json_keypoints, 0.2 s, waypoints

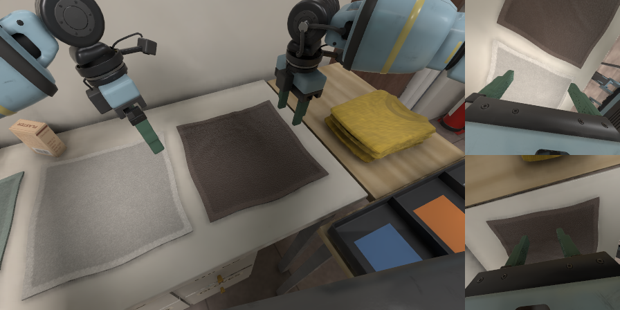R 586 -237 912, 0 0 -100, -98 -21 0, 56. L 542 91 952, -14 -20 -97, -89 -40 21, 110. Base. Head -12 52. Camera 198 -15 1276, 61 -12 -78, -20 -98 0
{"right": {"points": [586.5, -236.5, 1031.5, 623.5, -228.8, 911.4, 549.1, -244.5, 911.6]}, "left": {"points": [558.3, 114.8, 1068.5, 483.5, 65.0, 965.7, 599.7, 116.6, 938.4]}, "base": [0.0, 0.0, 0.000], "head": [-0.202, 0.900]}

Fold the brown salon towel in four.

{"right": {"points": [586.1, -236.3, 1032.7, 623.4, -228.5, 912.7, 549.1, -244.4, 912.7]}, "left": {"points": [555.9, 70.6, 1074.4, 482.5, 32.3, 965.9, 603.5, 75.8, 946.6]}, "head": [-0.205, 0.898]}
